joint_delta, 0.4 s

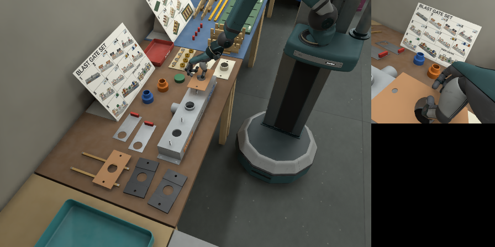R joints 55 39 119 -22 33, 404 -442 925, 38 3 -93, 16 -99 3, 10, tips 17 28 107, 18 63 108, 6 44 67. Torso joints 698. Base. Camera 1270 57 1801, -53 -35 -78, -50 86 -4

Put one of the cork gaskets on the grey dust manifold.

R500521491496517497t500501499i501496499m500500499 B500500500
